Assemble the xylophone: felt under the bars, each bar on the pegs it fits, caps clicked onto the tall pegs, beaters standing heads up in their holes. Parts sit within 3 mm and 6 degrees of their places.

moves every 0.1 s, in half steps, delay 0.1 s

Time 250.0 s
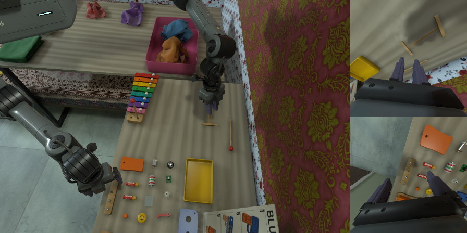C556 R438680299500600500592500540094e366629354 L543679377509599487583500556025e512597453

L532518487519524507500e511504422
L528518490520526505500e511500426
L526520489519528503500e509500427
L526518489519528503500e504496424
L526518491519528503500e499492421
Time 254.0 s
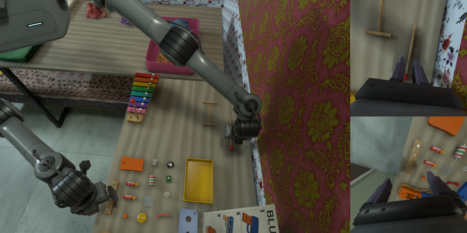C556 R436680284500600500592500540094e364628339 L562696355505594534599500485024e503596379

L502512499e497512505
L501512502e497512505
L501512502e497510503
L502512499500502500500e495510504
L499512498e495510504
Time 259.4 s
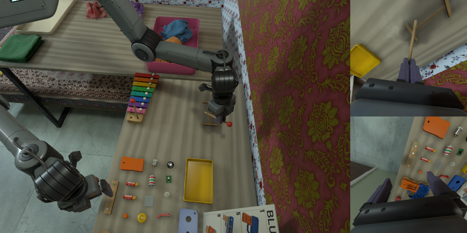C556 R436663284500600500592500540094e364611339 L546673363515598491577494564006e471620412

L484486511483472492500
L483486513483474492500
L477484515483476490500
L473484514484480486500
L468486519484486480500
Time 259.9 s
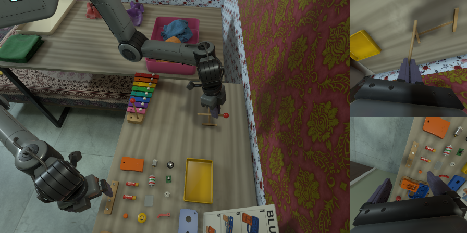C556 R436663284500600500592500540094e364611339 L540668366528594481559499581006e457625423

L463484523482490474500
L458482522482492472500
L455482519482494472500
L457482518482494472500
L458482522482492472500
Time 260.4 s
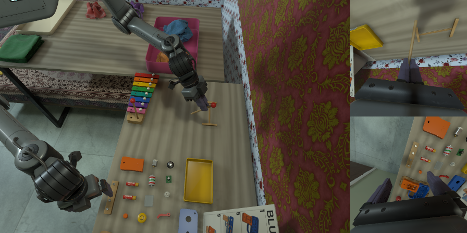C556 R436663284500600500592500540094e364611339 L529664372552580470551499586006e449615462

L457482524484492471500
L457484524484492471500e465470547
L458484526484492471500
L456482527486492471500
L453482526487494475500
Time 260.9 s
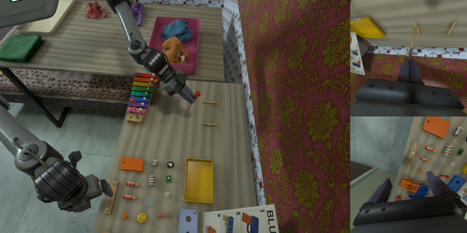C556 R436663284500600500592500540094e364611339 L516658379573558464545500590006e437607475

L448486523488500479500
L439492521491508484500
L433498519495516491500
L431498519496522495500e508442550
L429498520495524495500e516438550
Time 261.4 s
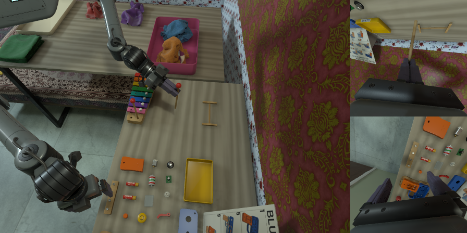C556 R436663284500600500592500540094e364611339 L499656385575545453553501585006e428596485

L427498520495524495500e506444542
L424500519497524497500e501448535
L426500519497522497500e516452529
L428500516496522495500e569462522
L428502516496524495500e599474514
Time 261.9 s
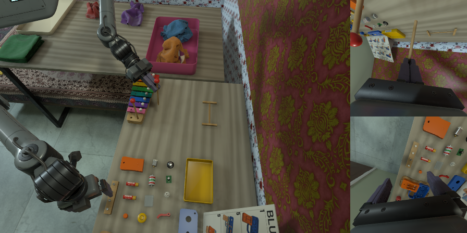C556 R436663284500600500592500540094e364611339 L478656390565540435570501571006e435582494

L426502517497524497500e587480505
L422502511499526498500e560486500
L420506504499528498500e551494496
L422508495498530501500e556506486
L430510486500530500500e562514476
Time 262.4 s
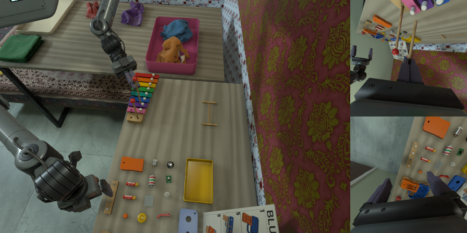C556 R436663284500600500592500540094e364611339 L457657392547538420586501551006e454579493

L446516471500528500500e561528466
L465520458500524500500e550534465
L485526454500518500500
L498530463500512500500
L500530479
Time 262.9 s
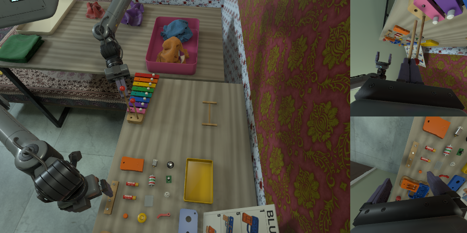C556 R436663284500600500592500540094e364611339 L449663382530538412595500533006e464587486

L502522491
L501512498
hold
hold
L500500500
hold
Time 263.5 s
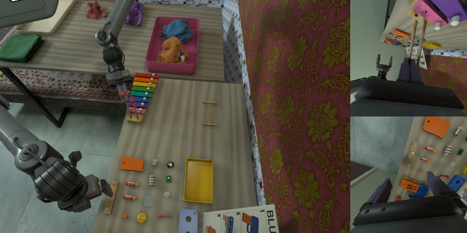C556 R436663284500600500592500540094e364611339 L449666381530538412595500532006e463589485

L500504500
L500506500
L499508498
L501508498
L502508499
L500508500
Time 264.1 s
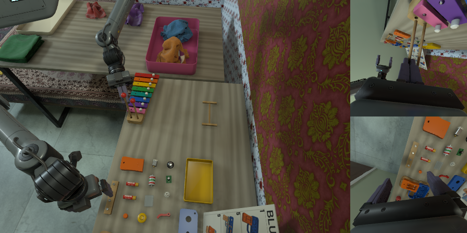C556 R436663284500600500592500540094e364611339 L449668381530538412595500532006e463591484

L500506500
L500506500
L500506500
L500500500
hold
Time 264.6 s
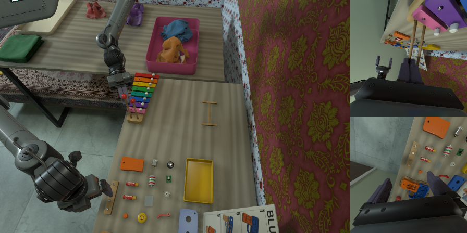C556 R436663284500600500592500540094e364611339 L449670381530538412595500532006e462591484

hold
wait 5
L500502500
L500504500
L499504498
L499504498
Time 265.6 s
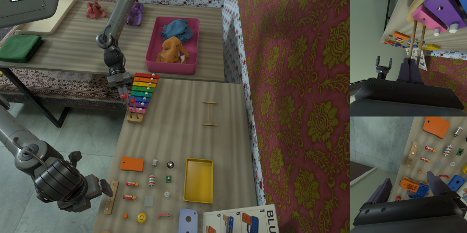C556 R436663284500600500592500540094e364611339 L449670381530538412595500532006e462592484

L500506500
L500506500
L500506500
L500506500
L500506500
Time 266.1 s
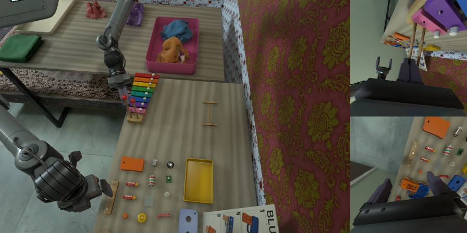C556 R436663284500600500592500540094e364611339 L449671381530538412595500532006e461592483

L500506500
L500506500
L500508500
L500508500
L500506500
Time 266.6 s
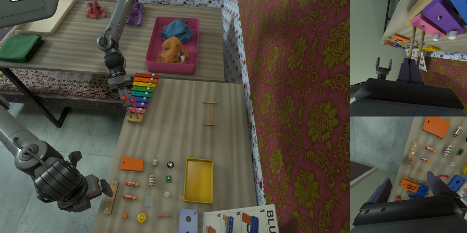C556 R436663284500600500592500540094e364611339 L449673381530538412595500532006e460593483

hold
L502502499
L500502500
L500502500
L500504500
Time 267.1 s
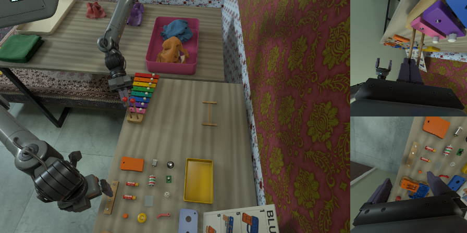C556 R436663284500600500592500540094e364611339 L449674381530538412595500532006e460594483

hold
L500502500
L500502500
L500504500
hold
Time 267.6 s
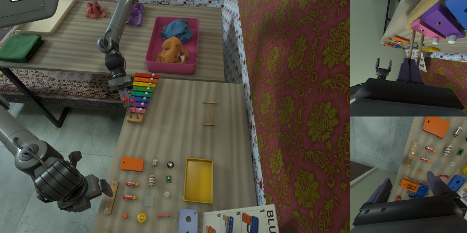C556 R436663284500600500592500540094e364611339 L449675381530538412595500532006e460594482

L500502500
L500500500
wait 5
L500500500500500500514
L500500500500500500513
hold
hold
hold
hold
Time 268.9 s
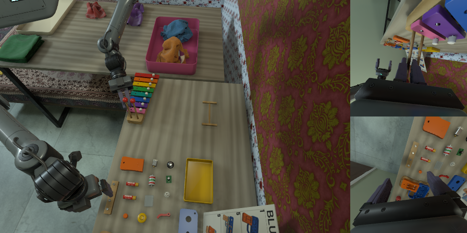C556 R436663284500600500592500540094e364611339 L449675381530538412595500532019e460594482

hold
hold
L501500502
L497498511
L492496523
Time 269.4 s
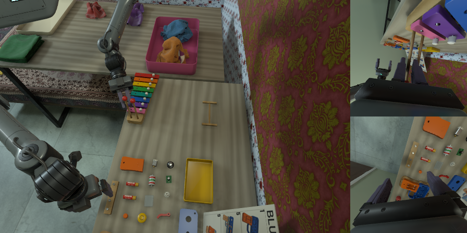C556 R436663284500600500592500540094e364611339 L449675381530538412595500532019e460594483

L487492537
L485488550
L491478557502500501500
L499468554505500503506e533458516
L510460549507500502500e557460503
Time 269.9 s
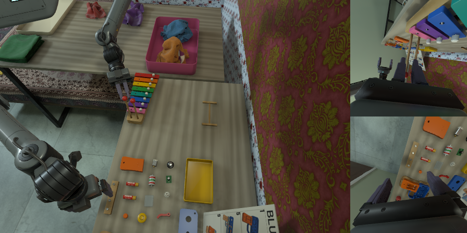C556 R436663284500600500592500540094e364611339 L446671394529540413595501532019e462585488

L518456543509498502519e570462491
L534460532509494504500e574466481
L550468521512490505528e565466480
L561474512512488505500
L566476506512486507514
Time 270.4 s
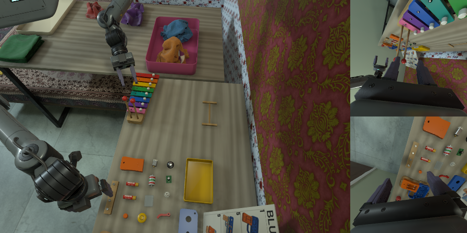C556 R436663284500600500592500540094e364611339 L455660403532549419593501537053e481574484

L569476503512484507500e564466468
L569476503512484507513e567468456
L569476503512484505500
L568478506512484505514e561458450
L568478506512484507500e565458436
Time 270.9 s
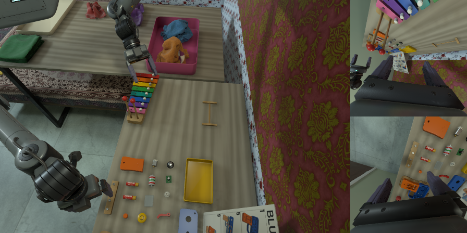C556 R437663284500600500592500540094e364611339 L474654405539560431586502550086e499563472

L567478502512484507500e564454430
L559480504512486505500e554454433
L551482504509488504500
L537488504507490502500
L523492502505494503500
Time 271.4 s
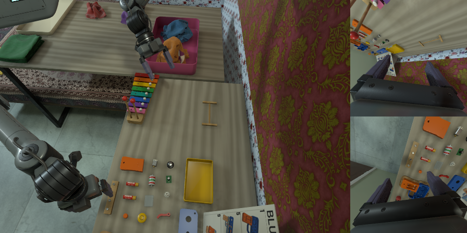C556 R437663284500600500592500540094e364611339 L490648406544569443579501561093e513551456

L511496501
hold
hold
hold
L489504499499500498496
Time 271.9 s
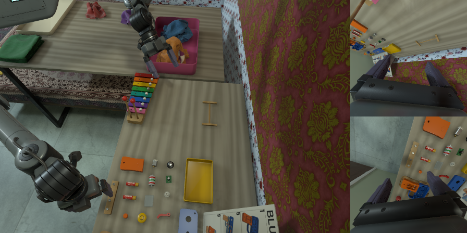C556 R436663284500600500592500540094e364611339 L492647406544571444578501562093e514549454

L476508496496500495485
L459512493492502494500
L448516492490504493472e452568557
L439520490490504493500
L434524487487502491469
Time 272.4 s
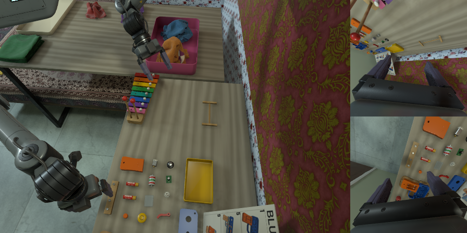C556 R437663284500600500592500540094e364611339 L482650405546565440579500561075e502565468

L431524490487502491500e414572564
L431524490487504491485e404558564
L433524492487504491500e400548559
L435524489487504491490e402544544
L437528484487504491500e405542531
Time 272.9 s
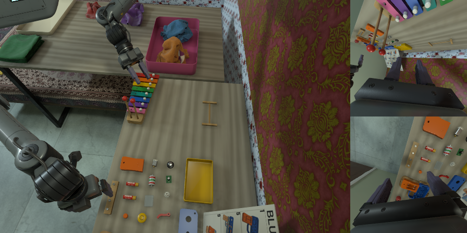C556 R436663284500600500592500540094e364611339 L464657401550553431581500559032e476582483

L440534479487504491500e411544517
L442538479488504493500e421550501
L443540474488504493500e420546497
L449540473488502493500e418540496
L457538473488502495500e434538485
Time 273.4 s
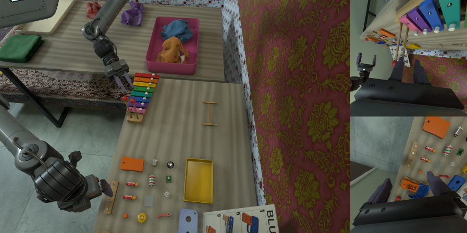C556 R437663284500600500592500540094e364611339 L447667395552539424583500556028e452595484

L479530470493502496500
L500524469498502499500
L511516474
L512510482500500500500
hold
